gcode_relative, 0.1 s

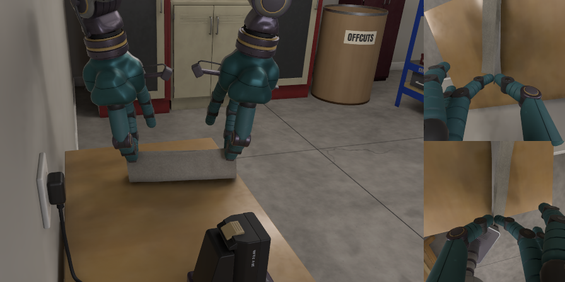R 630 157 962, 18 -2 -98, 54 -83 11, 0, tips 0 -17 233, 37 128 231, 0 11 236, -37 127 231. L 834 269 949, -7 -16 -98, -51 85 -11, 0, tips 0 15 232, 37 -128 230, 0 -13 236, -37 -128 231. Camera 271 975 1389, 41 -81 -42, -89 -46 4

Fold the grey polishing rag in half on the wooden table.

T1 G91 G1 X-3.1 Y5.0 Z-7.9 A-0.3 B-0.2 C0.0 S0.4
T1 M100 (middle) 0.0 -1.3 -0.9
T2 G91 G1 X-3.1 Y5.0 Z-6.5 A-0.6 B-0.2 C0.0 S0.0
T2 M100 (middle) 0.0 1.0 -0.8
